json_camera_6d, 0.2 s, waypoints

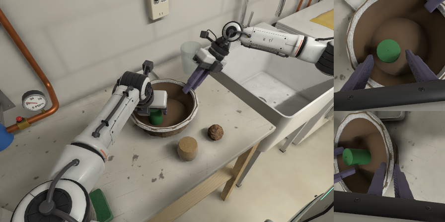R 85 -83 790, -51 69 52, 72 1 70, 19. L -51 -1 724, 10 22 97, 99 4 -11, 78. Camera 632, -6 -64 -76
{"right": {"position": [0.085, -0.083, 0.790], "rotation": [-0.476, -0.726, 0.496, 0.718, 0.006, 0.696], "gripper": 0.019}, "left": {"position": [-0.051, -0.001, 0.724], "rotation": [0.067, -0.973, 0.219, 0.993, 0.044, -0.110], "gripper": 0.078}}

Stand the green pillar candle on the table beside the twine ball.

{"right": {"position": [0.085, -0.083, 0.790], "rotation": [-0.475, -0.726, 0.497, 0.719, 0.006, 0.695], "gripper": 0.017}, "left": {"position": [-0.050, 0.000, 0.729], "rotation": [0.067, -0.974, 0.218, 0.993, 0.044, -0.109], "gripper": 0.078}}
